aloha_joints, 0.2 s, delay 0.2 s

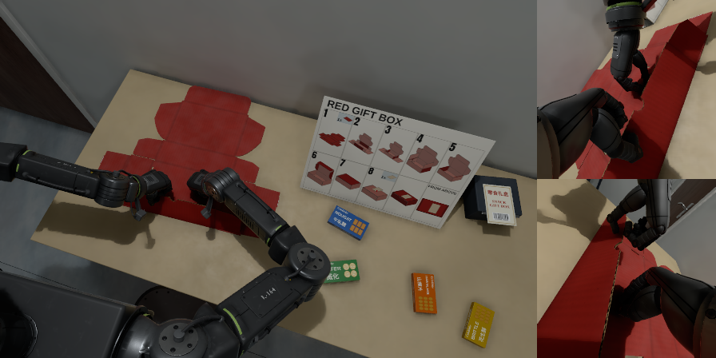R joints 50 38 -77 97 68 -45 -17, 465 -51 15, 0 0 -100, 33 94 0, 4, tips 13 31 105, 18 48 105, 3 48 105, -10 48 102, -24 50 92. L joints 73 36 -108 118 29 -58 73, 426 42 50, -4 3 -100, -86 50 5, 5, tips 15 -14 91, 17 -27 66, 5 -37 62, -8 -34 55, -18 -33 50. Torso joints 738. Base. Camera 140 -334 1027, 38 9 -92, 24 -97 0
[1.274, 0.634, -1.891, 2.057, 0.507, -1.008, 1.268, 0.06, 0.015, -0.014, 0.091, 0.017, -0.027, 0.066, 0.005, -0.037, 0.062, -0.008, -0.034, 0.055, -0.018, -0.033, 0.050, 0.864, 0.658, -1.348, 1.689, 1.178, -0.784, -0.304, 0.05, 0.013, 0.031, 0.105, 0.018, 0.048, 0.105, 0.003, 0.048, 0.105, -0.010, 0.048, 0.102, -0.024, 0.050, 0.092, 0.738, 0.000, 0.000, 0.000]

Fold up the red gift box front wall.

[1.255, 0.661, -1.888, 2.177, 0.464, -1.097, 1.314, 0.05, 0.013, -0.016, 0.090, 0.017, -0.028, 0.067, 0.005, -0.037, 0.062, -0.009, -0.034, 0.055, -0.018, -0.033, 0.050, 0.854, 0.654, -1.353, 1.675, 1.178, -0.771, -0.315, 0.11, 0.016, 0.026, 0.105, 0.018, 0.048, 0.106, 0.003, 0.048, 0.105, -0.010, 0.048, 0.102, -0.023, 0.051, 0.092, 0.737, 0.000, 0.000, 0.000]
